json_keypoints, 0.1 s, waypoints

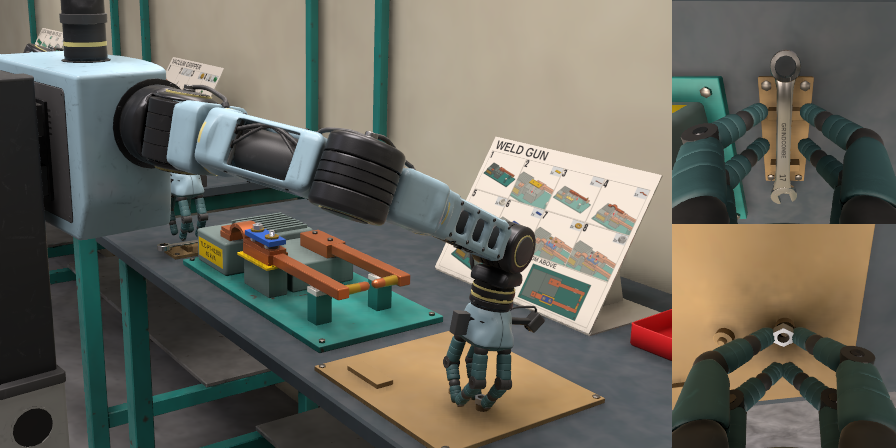R 378 -476 20, -17 5 -98, -28 -96 0, 12, tips 19 -15 130, 19 14 131, -19 4 130, -19 -7 130. L 449 425 41, 0 0 -100, 11 99 0, 27, tips 19 22 131, 19 -22 131, -19 -22 131, -19 22 131. Base. Camera -527 -1288 611, 61 75 -27, 78 -63 1
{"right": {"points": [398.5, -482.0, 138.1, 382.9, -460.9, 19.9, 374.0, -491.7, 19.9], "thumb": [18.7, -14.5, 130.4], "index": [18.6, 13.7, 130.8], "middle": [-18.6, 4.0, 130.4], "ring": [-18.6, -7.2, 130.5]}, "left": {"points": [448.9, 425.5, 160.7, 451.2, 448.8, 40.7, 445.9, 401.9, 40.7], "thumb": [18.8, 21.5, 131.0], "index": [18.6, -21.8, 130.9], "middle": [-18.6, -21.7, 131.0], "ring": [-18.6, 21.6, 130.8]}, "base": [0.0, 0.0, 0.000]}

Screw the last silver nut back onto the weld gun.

{"right": {"points": [398.7, -482.9, 151.8, 381.1, -466.9, 33.7, 375.5, -486.1, 33.7], "thumb": [18.7, -7.1, 127.6], "index": [18.6, 1.7, 126.1], "middle": [-18.6, -7.3, 124.3], "ring": [-18.6, 3.8, 125.2]}, "left": {"points": [448.4, 426.1, 160.8, 451.7, 449.5, 40.8, 445.9, 402.4, 40.8], "thumb": [18.8, 21.8, 131.1], "index": [18.6, -22.5, 131.4], "middle": [-18.6, -22.3, 131.4], "ring": [-18.6, 22.2, 131.6]}, "base": [0.1, -0.2, 0.000]}
